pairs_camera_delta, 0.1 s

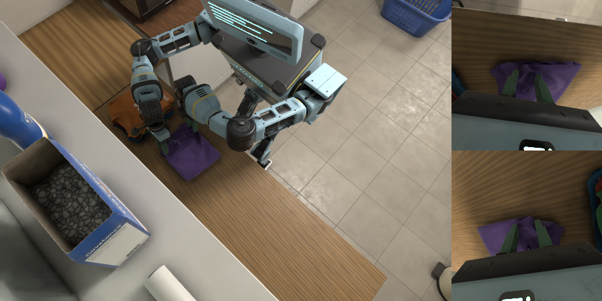R -263 -11 1281, 5 68 73, -62 -55 56, 34. L -144 -105 1323, 5 68 73, 61 56 -56, 34. Base. Camera 2134, 2 -39 -92

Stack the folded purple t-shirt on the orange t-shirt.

R: position x=+0 y=-2 z=-5 rotation rx=+0.4 ry=-0.2 rz=+0.1 | L: position x=-1 y=-2 z=-5 rotation rx=+0.4 ry=-0.2 rz=+0.1 grip=+4
